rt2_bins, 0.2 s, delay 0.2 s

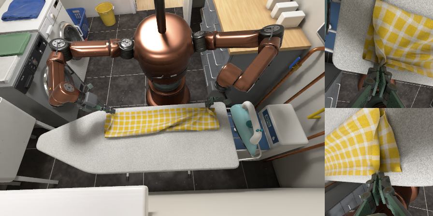R 551 -324 919, 0 53 -85, 0 -85 -53, 2. L 544 239 919, 0 -14 -99, 0 -99 14, 2. Camera 964 22 1730, -45 -5 -89, 3 100 -7

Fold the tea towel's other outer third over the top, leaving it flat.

0 128 127 131 128 130 126 255 128 130 133 128 130 130 255
